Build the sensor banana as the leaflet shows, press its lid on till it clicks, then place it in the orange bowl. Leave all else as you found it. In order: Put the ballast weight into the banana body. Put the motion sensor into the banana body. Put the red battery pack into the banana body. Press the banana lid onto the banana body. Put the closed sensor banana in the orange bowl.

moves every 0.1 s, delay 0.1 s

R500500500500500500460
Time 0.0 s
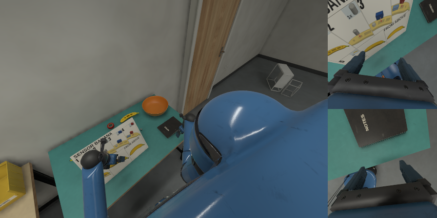C546 R534708385491598517583498556094e530653295 L426678320503593537600498498094e445651226

R494500493500494502460 L504499496502503500500
R484500483500486504460 L511499491505507499500
R475500473501478508500 L517499485509511499500
R468500464501470511460 L522498481513514499500
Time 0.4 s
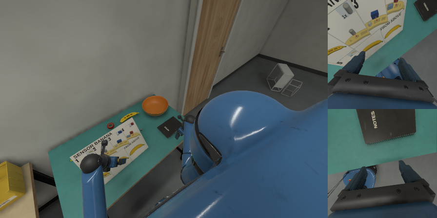C546 R527708377481597514570503572076e529654289 L431678316508590543599497488094e447653219

R471499466502472511466 L521497482513514499500
R478499475502479510500 L515498487510511499500
R487500487501488506500 L509500493506506500500
R495501497500495503500
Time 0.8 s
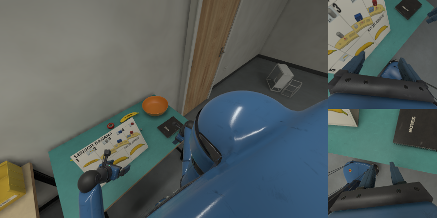C546 R517708367465593508542508590042e528655283 L438677311516582555596500472094e450655207

L501500502
R500500501
hold
B501497504
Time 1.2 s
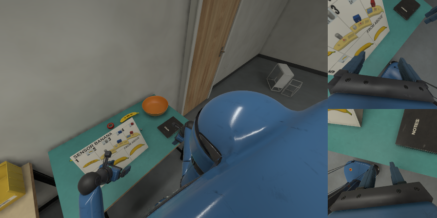C546 R517708366464593507541509591042e528655282 L438677311516582555596500471094e450655206

B503490513
B506479525
L501501503500500500500 B509469536
B513460547
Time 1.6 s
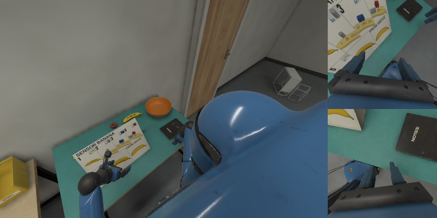C546 R518708367464593508541508591042e529655282 L438677312516582555596500471094e450655207

B516453556
B518447563
B519444568
B520442571
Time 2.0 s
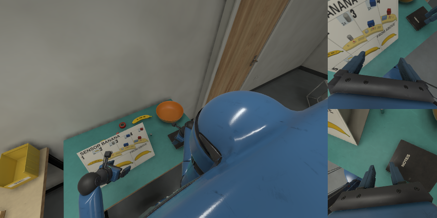C546 R517708367463593507541509591042e528655283 L438677311516582555596500471094e450655206

B521442572
B520443570
B518445566
B516450560
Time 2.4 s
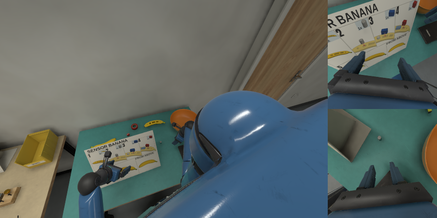C546 R517708366464593507541509591042e528655283 L438677311516582555596500471094e450655206

B514457552
B511466542
B508475531
B505485519
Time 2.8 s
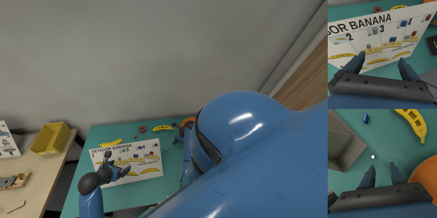C546 R517709366463593507541509591042e528655282 L438677310516582555596500471094e450655205

hold
hold
hold
hold
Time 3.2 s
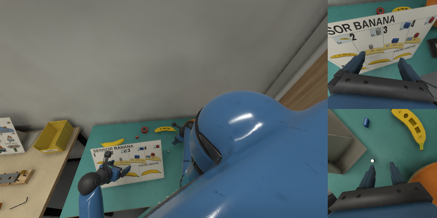C546 R517708367464593507541509591042e529655283 L438677311516582555596500471094e451655207

hold
hold
hold
hold
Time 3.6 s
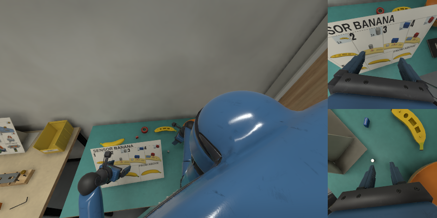C546 R517708366464593507541509591042e528655282 L438677311516582555596500471094e450655206

hold
R499500498501499501500
R493506491502492503500
R485514484504485506500
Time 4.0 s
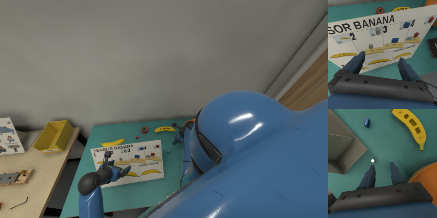C546 R516709365461592507536508593042e528655282 L438677311516582555596500471094e451655206

R479521479507479510500
R478524478509476512500
R484523484507482510500
R491519493504490506500
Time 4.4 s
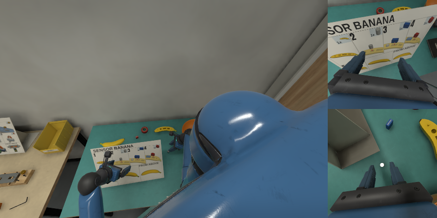C546 R508719356446584502505501600042e528655278 L438677311516582555596500471094e451655206

R496510498
R499503500
hold
hold
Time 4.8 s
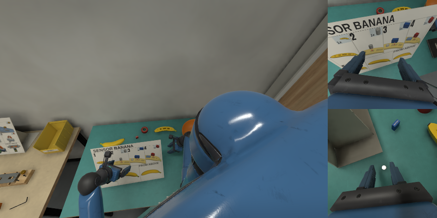C546 R506722356444583501501500600042e528655278 L438677311516582555596500471094e450655206

R496507500
R492516501500500500492
R493517502
R496514502
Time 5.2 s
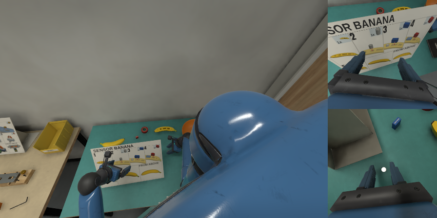C546 R504728357444583501501500600042e528655280 L438677311516582555596500471094e451655206

R498508501
hold
hold
R500499499500500500466
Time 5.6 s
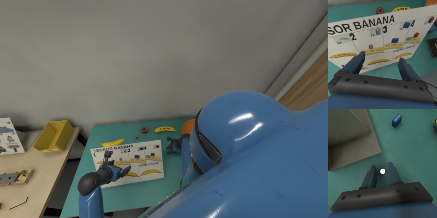C546 R503730357444583501501500600034e528655281 L438677311516582555596500471094e451655206

hold
hold
hold
hold
hold
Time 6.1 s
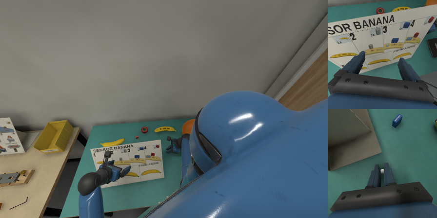C546 R503730356444583501501500600014e528655281 L438677311516582555596500471094e451655206

R500486501
R499472504500501500500
R496465516499506499500
R492465530499512498500
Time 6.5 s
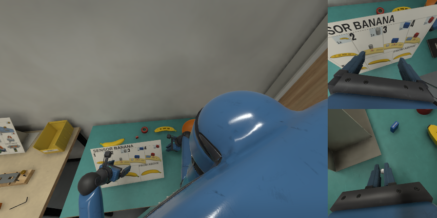C546 R503720360445584503506500600014e528655280 L438677311516582555596500471094e450655206

R490472543499516498500
R488481551500518498500
R486489554501518499500
R484493554502518500500
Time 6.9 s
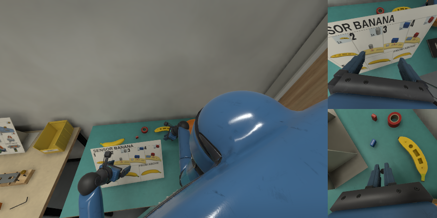C546 R497710381450585516531500595014e528654292 L438677311516582555596500471094e451655206

R484498554502519501500
R484504552502520501500
R485514548501519501500
R487522542501516502500
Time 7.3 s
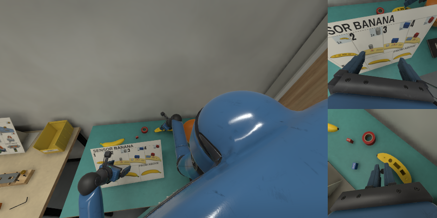C546 R489713404456584531557500582014e524650308 L438677311516582555596500471094e451655206

R492523526501510501500
R497520510501505500500
R501512502
hold
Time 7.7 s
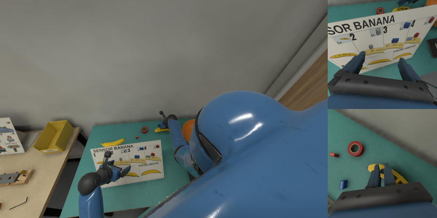C546 R487721411458583536565500576014e523647314 L438677311516582555596500471094e451655206

hold
hold
hold
R500503499
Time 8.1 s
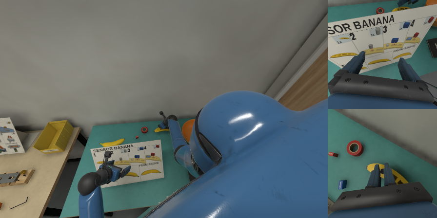C546 R487721411458583536565500576014e523647315 L438677311516582555596500471094e451655206

R500505499
R501505499
R501504499
R501505498
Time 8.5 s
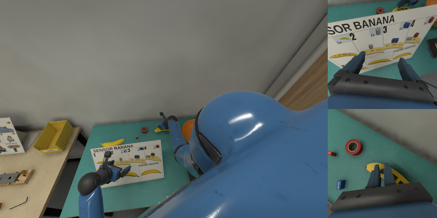C546 R487723411458583536565500576014e523647315 L438677311516582555596500471094e451655206

R500505499
R500505500
R500505500
R500505500
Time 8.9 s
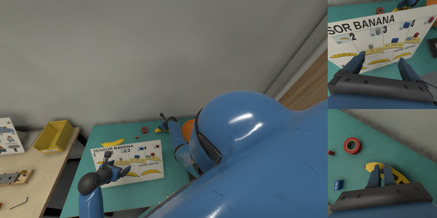C546 R487726410458583536565500576014e522647316 L438677311516582555596500471094e451655206

R500505500
R500505500
R500503500
hold
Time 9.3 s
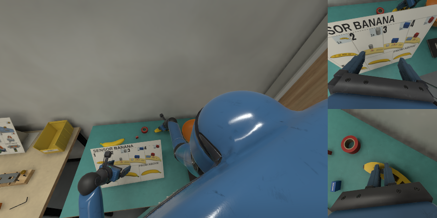C546 R487728411458583536565500576014e522646317 L438677311516582555596500471094e451655206

hold
hold
R500501499500500500512
hold
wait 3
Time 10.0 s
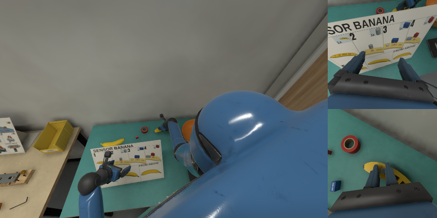C546 R487728410458583536565500576026e522646317 L438677311516582555596500471094e451655206

hold
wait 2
R500488500
R499476499500496498514
R496471495502483491500
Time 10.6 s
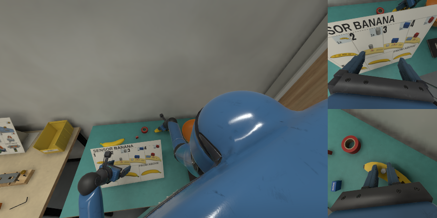C546 R487725410458583536564499577026e522647315 L438677311516582555596500471094e451655206

R492472490504470485500
R490478488504463483500
R489484488503461484500
R489488488502459485500
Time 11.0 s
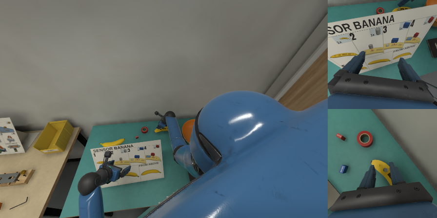C546 R484714406464590523522484596040e520647316 L438677311516582555596500471094e450655206

R489491487500458486500
R487492485498458489500
R487493483496459491500
R486495482495459492500
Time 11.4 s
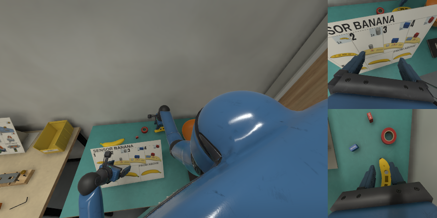C546 R479710400474596502457486589040e515642323 L438677311516582555596500471094e451655206

R485497481494459493500
R486499480494458494500
R487502480495457496500
R488505480496457497500
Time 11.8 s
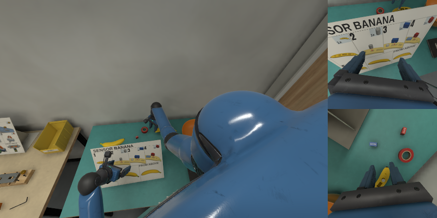C546 R473709391489598482411499545040e507637329 L438677311516582555596500471094e451655206

R489507481498457498500
R491509482498456500500
R492513482498455500500
R493517484498456500500
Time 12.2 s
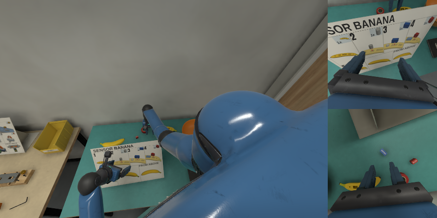C546 R468713383506597477402501479040e500635328 L438677311516582555596500471094e451655206

R495521485497460500500
R497521490498472500500
R499519494499485500500
R500511497
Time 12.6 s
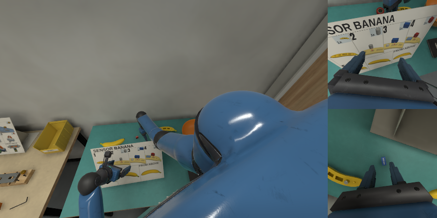C546 R466722377518596480425500434040e495633328 L438677311516582555596500471094e451655206

R500503499500499500500
hold
hold
R503507496500503500500
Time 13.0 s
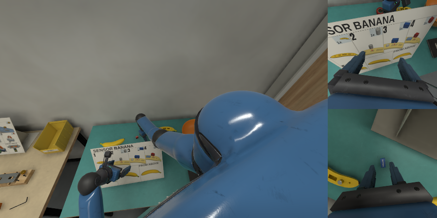C546 R466724377519596480427500432040e495633328 L438677311516582555596500471094e450655206

R505516492500505500492
R505517492500504500500
R503513496501503500500
R501508498
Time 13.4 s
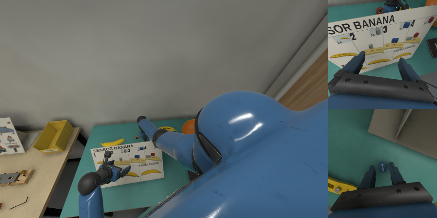C546 R468730374518596479423500436040e495633329 L438677311516582555596500471094e451655206

hold
hold
R500499500500500500468
hold
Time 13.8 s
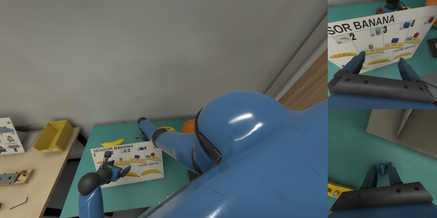C546 R468731374518596479423501437025e495632329 L438677311516582555596500471094e451655206

hold
hold
hold
hold
R500487500500501500500
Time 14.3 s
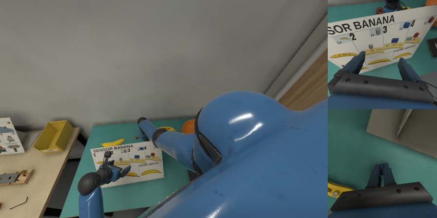C546 R468731374517596479423500437014e495632329 L438677311516582555596500471094e451655206

R501473502500504500500
R507464508501517500500
R513461515502533499500
R517468521502543498500
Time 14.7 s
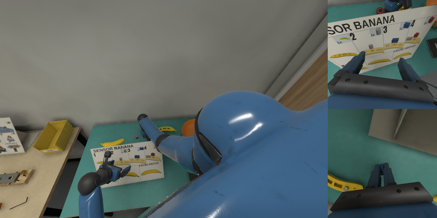C546 R470719377513597478412501452014e502639324 L438677311516582555596500471094e451655206

R518476525501547498500
R520481527500548499500
R522484529500547500500
R524490531502546501500
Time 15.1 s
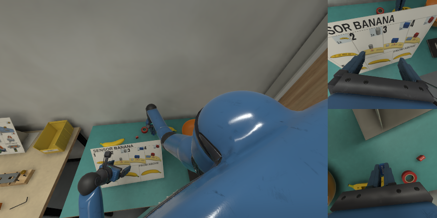C546 R478709388498597475402504522014e509637330 L438677311516582555596500471094e451655206

R526496532504546502500
R526502530503547502500
R525508528502547502500
R523516527500545502500
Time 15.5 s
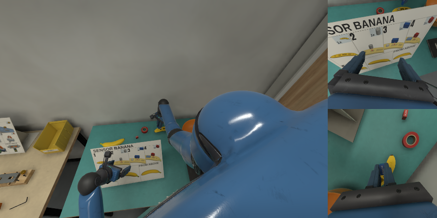C546 R489708402481597486441500581014e517636333 L438677311516582555596500471094e450655206

R519523524499542502500
R513525516499528502500
R506521507500513501500
R501512502
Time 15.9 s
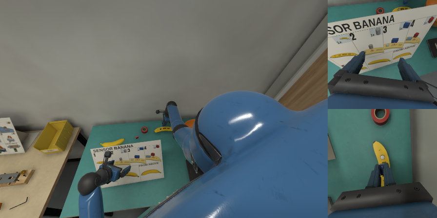C546 R496718410473596496489501599014e521632339 L438677311516582555596500471094e450655206

hold
hold
R500499499500500500500
hold
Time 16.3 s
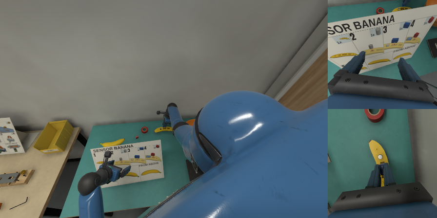C546 R496720411473596497491500600014e521631339 L438677311516582555596500471094e451655206

R501500500
R502500500 B500500501
R504500500500501500500 B500500503
R507499500 B500499506
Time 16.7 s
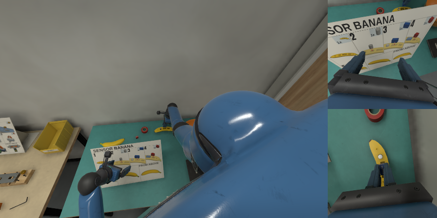C546 R497720411473596497491500600014e521632339 L438677311516582555596500471094e451655206

R509499499500502500500 B499499508
R512500500500502500500 B499499509
R515500500500502500500 B499500511
R517499500500503500500 B499499514
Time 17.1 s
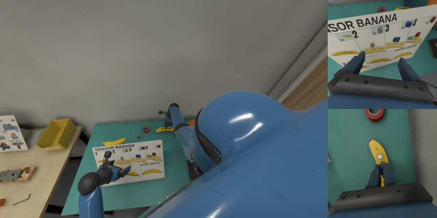C546 R502720411473596498495500600014e523633338 L438677311516582555596500471094e450655206

R518500499500503500500 B499499516
R520499499500503500500 B499499517
R522500499500504500500 B499499518
R523500498500504500500 B499498519
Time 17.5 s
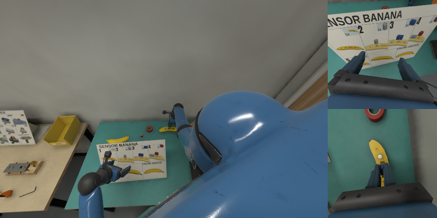C546 R510719411473596499499500600014e527634336 L438677311516582555596500471094e451655206

R525500498500504500500 B499498521
R526500498500504499500 B499499522
R527500497500505499500 B498499522
R527499495500505500500 B498498523
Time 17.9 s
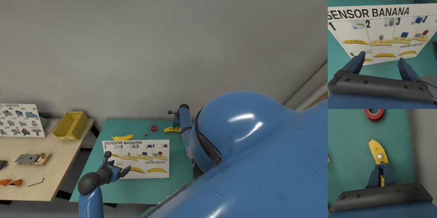C546 R521720410473596501506500600014e531636334 L438677311516582555596500471094e451655205

R527499495500505500500 B499498523
R527500496500504500500 B499499523
R527500495500504500500 B498499523
R526500494500505500500 B498498523
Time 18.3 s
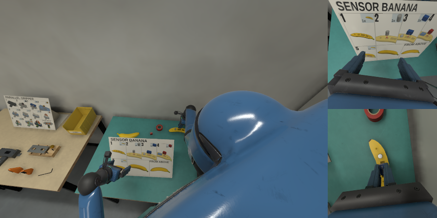C546 R535719408473596504514500599014e537638331 L438677311516582555596500471094e451655206

R526500494500505500500 B499498522
R525499495500504500500 B499499521
R523499495500504499500 B499499520
R522500494500504499500 B499499519
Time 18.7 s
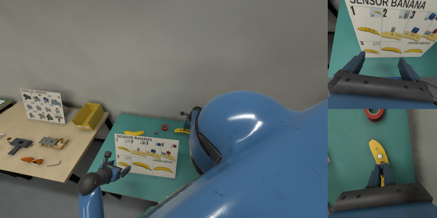C546 R546719406474596506521500598014e541639329 L438677311516582555596500471094e450655206

R520500493500503500500 B499499518
R518500494500503500500 B498499516
R517500495500503500500 B499499514
R515500495500502500500 B499499513
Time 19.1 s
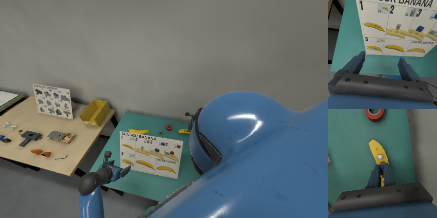C546 R554720403474596507525500597014e545639327 L438677311516582555596500471094e451655206

R512500496500502500500 B499499511
R509500497499502500500 B499499509
R507499497 B500499507
R505499498500501500500 B500500504
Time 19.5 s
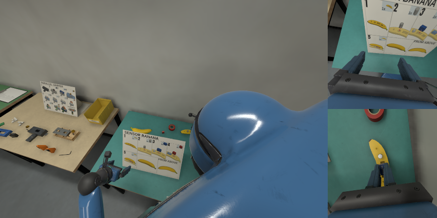C546 R559720402474596507528501596014e546639327 L438677311516582555596500471094e451655206

B500500502
hold
hold
hold
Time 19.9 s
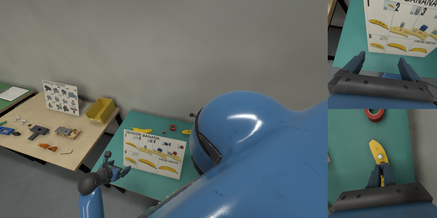C546 R560719401474596507528501596014e547639326 L438677311516582555596500471094e451655206

R500501500
R500504500
R500505500
R499505499500499500500
R499505500
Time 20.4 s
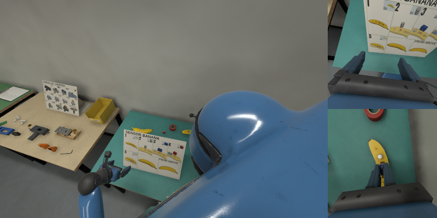C546 R560721401474596507528501596014e547638327 L438677311516582555596500471094e451655206

R500505500
R500505500
R500505500
R500505501500499500500
